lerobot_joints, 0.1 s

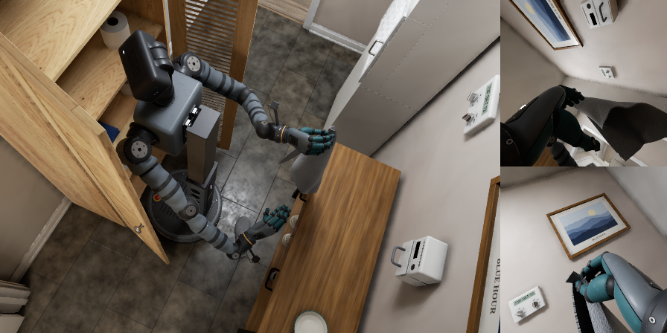R joints -53 20 -136 102 35 -54 -1, -498 -130 1338, -83 -55 1, -46 70 55, 2, tips 20 43 122, 20 61 125, 4 59 124, -12 56 122, -28 58 109. L joints -55 17 -106 12 -18 86 -95, -459 90 1047, -5 -99 -10, 63 5 -78, 88, tips 15 4 125, 21 -99 126, 4 -98 125, -12 -99 122, -28 -99 105. Torso joints 843. Camera -346 549 2402, 4 -39 -92, -91 -39 13
{"right_j1.pos": -53.2, "right_j2.pos": 20.3, "right_j3.pos": -136.0, "right_j4.pos": 102.1, "right_j5.pos": 34.7, "right_j6.pos": -53.7, "right_j7.pos": -1.0, "right_grip.pos": 2, "right_thumb_x.pos": 20.1, "right_thumb_y.pos": 43.0, "right_thumb_z.pos": 122.0, "right_index_x.pos": 20.5, "right_index_y.pos": 60.6, "right_index_z.pos": 125.1, "right_middle_x.pos": 3.7, "right_middle_y.pos": 59.3, "right_middle_z.pos": 124.0, "right_ring_x.pos": -12.2, "right_ring_y.pos": 55.7, "right_ring_z.pos": 121.7, "right_little_x.pos": -27.6, "right_little_y.pos": 57.6, "right_little_z.pos": 109.2, "left_j1.pos": -54.6, "left_j2.pos": 17.0, "left_j3.pos": -105.6, "left_j4.pos": 12.4, "left_j5.pos": -18.5, "left_j6.pos": 86.0, "left_j7.pos": -94.8, "left_grip.pos": 92, "left_thumb_x.pos": 15.2, "left_thumb_y.pos": 4.5, "left_thumb_z.pos": 124.8, "left_index_x.pos": 21.0, "left_index_y.pos": -98.6, "left_index_z.pos": 125.5, "left_middle_x.pos": 4.1, "left_middle_y.pos": -98.3, "left_middle_z.pos": 125.2, "left_ring_x.pos": -12.4, "left_ring_y.pos": -98.8, "left_ring_z.pos": 121.6, "left_little_x.pos": -28.2, "left_little_y.pos": -99.2, "left_little_z.pos": 105.1, "t1.pos": 843.1}

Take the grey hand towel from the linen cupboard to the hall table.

{"right_j1.pos": -53.7, "right_j2.pos": 19.3, "right_j3.pos": -134.1, "right_j4.pos": 102.2, "right_j5.pos": 36.6, "right_j6.pos": -60.9, "right_j7.pos": 4.5, "right_grip.pos": 0, "right_thumb_x.pos": 16.9, "right_thumb_y.pos": 52.4, "right_thumb_z.pos": 118.0, "right_index_x.pos": 20.3, "right_index_y.pos": 52.2, "right_index_z.pos": 122.3, "right_middle_x.pos": 4.1, "right_middle_y.pos": 58.0, "right_middle_z.pos": 123.6, "right_ring_x.pos": -12.2, "right_ring_y.pos": 56.0, "right_ring_z.pos": 121.6, "right_little_x.pos": -27.7, "right_little_y.pos": 58.1, "right_little_z.pos": 109.3, "left_j1.pos": -54.6, "left_j2.pos": 17.0, "left_j3.pos": -105.6, "left_j4.pos": 12.5, "left_j5.pos": -18.5, "left_j6.pos": 86.0, "left_j7.pos": -94.8, "left_grip.pos": 92, "left_thumb_x.pos": 15.3, "left_thumb_y.pos": 4.7, "left_thumb_z.pos": 124.7, "left_index_x.pos": 21.0, "left_index_y.pos": -98.0, "left_index_z.pos": 125.1, "left_middle_x.pos": 4.0, "left_middle_y.pos": -98.2, "left_middle_z.pos": 125.2, "left_ring_x.pos": -12.5, "left_ring_y.pos": -99.5, "left_ring_z.pos": 121.6, "left_little_x.pos": -28.1, "left_little_y.pos": -100.1, "left_little_z.pos": 105.0, "t1.pos": 843.1}
